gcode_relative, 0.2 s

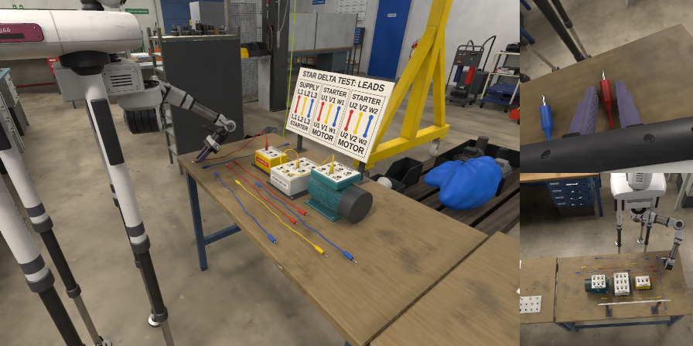R 508 261 18, -74 12 -66, 16 99 0, 23. Base. Camera 57 -961 610, 49 73 -47, 83 -56 -1

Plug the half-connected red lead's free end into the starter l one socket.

G91 G1 X0.1 Y-0.3 Z-0.4 A0.0 B0.0 C0.0 S0.4
